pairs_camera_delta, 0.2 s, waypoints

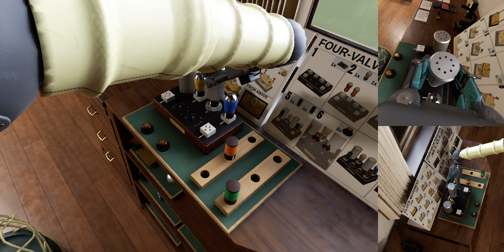R 80 -140 693, -40 6 91, 84 -38 39, 54. Camera 596, -1 -68 -73

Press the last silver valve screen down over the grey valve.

position x=+2 y=+16 z=+20 rotation rx=-0.8 ry=-0.5 rz=+0.6 grip=-10
